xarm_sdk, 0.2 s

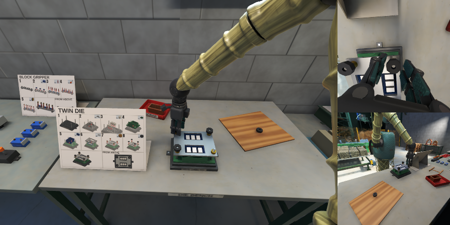R 676 -55 135, 0 0 -100, 92 -40 0, 45. Base. Camera 137 -2 660, 79 -1 -62, -1 -100 0
arm.set_servo_cartesian([675.9, -55.5, 135.4, 180.0, 0.1, 66.7])
arm.set_gripper_position(340)
base.move(0.0, 0.0, 0.0)

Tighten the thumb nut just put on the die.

arm.set_servo_cartesian([675.1, -55.0, 136.2, 180.2, 0.2, 75.0])
